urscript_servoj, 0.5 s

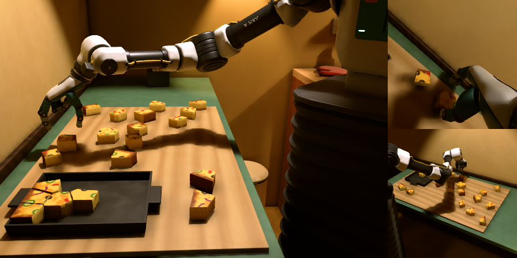R joints 11 56 76 40 -58 25, 449 -654 96, 0 -1 -100, 83 -55 0, 63, tips 15 7 125, 24 86 125, 6 86 126, -10 40 66, -21 39 59. Torso joints 423. Base. Camera 836 265 439, -65 -67 -36, -72 69 1
servoj([0.1924, 0.9859, 1.3182, 0.6903, -1.0168, 0.4425])
rq_move(87)
set_thumb([0.015, 0.007, 0.125])
set_index([0.024, 0.086, 0.125])
set_middle([0.006, 0.086, 0.126])
set_ring([-0.010, 0.040, 0.066])
set_little([-0.021, 0.039, 0.059])
set_torso([0.423])
set_base([0.000, 0.000, 0.0000])

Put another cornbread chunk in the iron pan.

servoj([0.1430, 1.0510, 1.2915, 0.7875, -0.9585, 0.4068])
rq_move(86)
set_ring([-0.010, 0.040, 0.065])
